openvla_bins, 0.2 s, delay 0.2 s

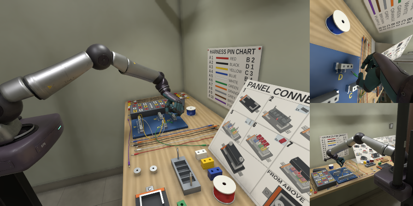R 98 75 773, -14 99 -8, 91 9 -40, 5, tips 17 33 106, 18 61 108, 7 44 74, -10 40 66, -21 39 60. Base. Camera 405, -12 -93 -35

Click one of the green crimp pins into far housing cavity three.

127 130 126 135 144 134 12 128 128 128 128 128 128 128 128 128 128 128 128 128 128 128 128 128 128
